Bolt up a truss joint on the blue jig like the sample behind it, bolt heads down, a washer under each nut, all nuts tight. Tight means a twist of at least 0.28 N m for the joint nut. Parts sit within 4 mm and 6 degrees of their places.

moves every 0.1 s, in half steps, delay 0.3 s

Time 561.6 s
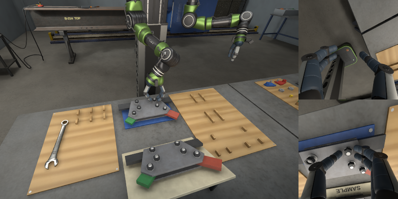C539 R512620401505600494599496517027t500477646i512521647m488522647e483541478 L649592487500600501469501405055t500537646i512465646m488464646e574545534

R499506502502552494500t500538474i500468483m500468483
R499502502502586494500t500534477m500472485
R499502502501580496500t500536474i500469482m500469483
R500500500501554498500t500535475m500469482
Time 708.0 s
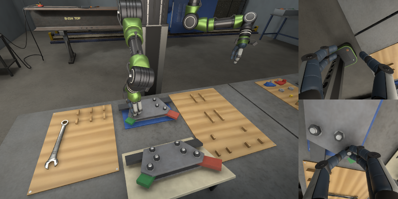C539 R486620373501600498561498420005t500487646i512511648m488509647e481525435 L649592477500600501469501405055t500537646i512465646m488464646e574545524

Rt500503500i500497499
Rt500504500
Rt500505501i500498500
R498502503500508500500i500498499
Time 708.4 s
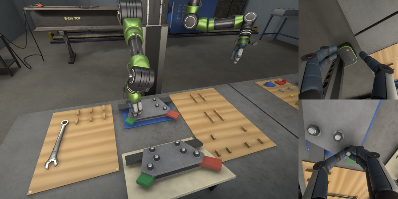C539 R487620372501600497561497421005t500486645i512509647m488509647e481525436 L649592477500600501469501405055t500537646i512465646m488464646e574545524

R499502502498540499500t500504500i500497499
R500504500500572497500t500501499
R500504500500568497500t500499499i500497499m500498499
R500504500501546498500t500499499
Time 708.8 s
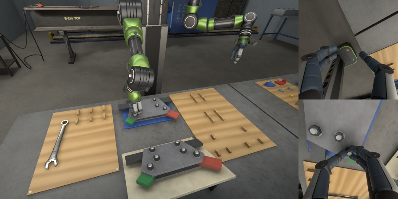C539 R486620373501600497556497417003t500489646i512510647m488509647e480525435 L649592477500600501469501405055t500537646i512465646m488464646e574545524

hold
hold
Rt500502500i500499500m500499500
Ri500499500
